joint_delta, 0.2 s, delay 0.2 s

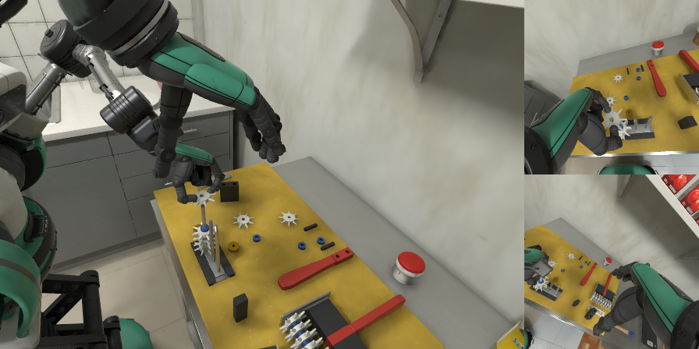R joints 17 130 37 92 -56 89 -155, 395 -302 434, 0 0 -100, 100 0 0, 96, tips 15 -12 123, 21 106 124, 4 106 125, -13 107 122, -28 104 102. L joints 143 11 -100 101 99 -75 114, 429 -124 212, -3 -33 -94, -95 -29 14, 14, tips 17 -26 107, 18 -66 107, 6 -44 65, -10 -42 58, -21 -41 52. Torso joints 215. Base. Camera 299 -564 613, 42 69 -59, 87 -49 6

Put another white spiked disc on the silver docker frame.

L493502494512490508511486t500498498i501504498m500500500r500500500l500500500 B500500500
